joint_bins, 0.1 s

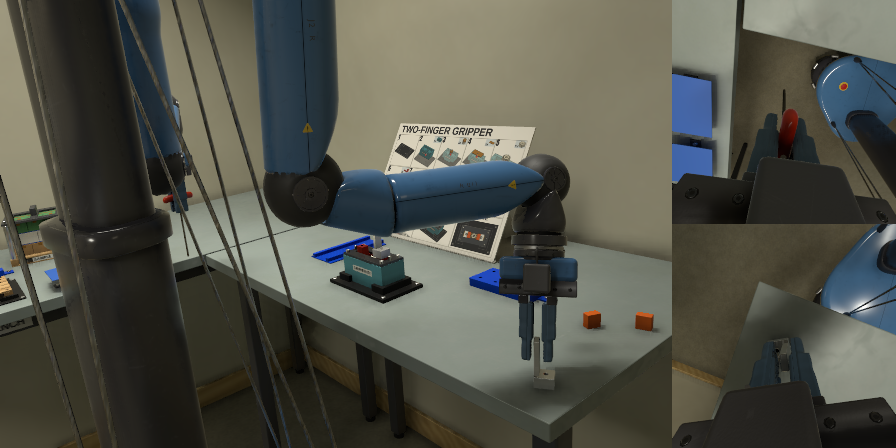R joints 33 -12 102 -17 -101 124, 239 -396 849, -32 -13 -94, -36 93 0, 15. L joints 56 -6 118 0 -112 -65, 253 469 959, 0 0 -100, -16 -99 0, 16. Torso joints 798. Base. Camera -410 -699 1238, 68 68 -27, 68 -72 -10

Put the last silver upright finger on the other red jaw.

128 128 128 128 128 128 0 128 128 128 128 128 128 24 128 128 128 128
